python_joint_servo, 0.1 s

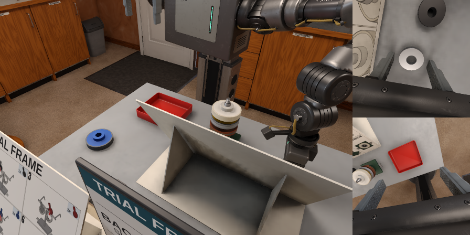R joints 151 -11 -123 82 -50 65 -172, 455 43 370, 0 0 -100, 0 -100 0, 110. L joints -42 116 11 108 -53 8 -131, 397 547 21, 0 0 -100, -97 -26 0, 66. Torso joints 709. Camera 921 571 553, -59 -50 -63, -65 76 1
right.servo_j([2.629, -0.183, -2.144, 1.424, -0.880, 1.135, -3.001])
right.gripper.move(0.110)
left.servo_j([-0.732, 2.027, 0.198, 1.893, -0.917, 0.143, -2.290])
left.gripper.move(0.066)
torso.move(0.709)

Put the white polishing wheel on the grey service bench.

left.servo_j([-0.646, 2.036, 0.181, 1.909, -0.968, 0.184, -2.286])
